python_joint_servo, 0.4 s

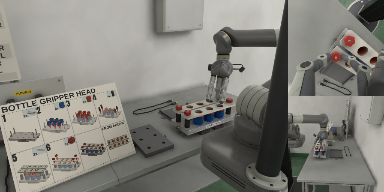R joints 101 67 103 122 -97 106 -131, 404 -233 129, 0 0 -100, -49 87 0, 29, tips 0 -27 176, 30 124 157, 0 25 178, -30 124 157. Torso joints 738. Base. Camera -268 625 524, 80 -48 -36, -53 -85 -4
arm.servo_j([1.770, 1.165, 1.790, 2.130, -1.700, 1.857, -2.279])
arm.gripper.move(0.029)
arm.move_thumb(0.000, -0.027, 0.176)
arm.move_index(0.030, 0.124, 0.157)
arm.move_middle(0.000, 0.025, 0.178)
arm.move_ring(-0.030, 0.124, 0.157)
torso.move(0.738)
base.move(0.000, 0.000, 0.000)

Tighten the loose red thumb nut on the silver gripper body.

arm.servo_j([1.770, 1.165, 1.790, 2.130, -1.700, 1.857, -2.278])
arm.gripper.move(0.011)
arm.move_thumb(0.000, -0.014, 0.172)
arm.move_index(0.030, 0.116, 0.164)
arm.move_middle(0.000, 0.008, 0.172)
arm.move_ring(-0.030, 0.116, 0.164)
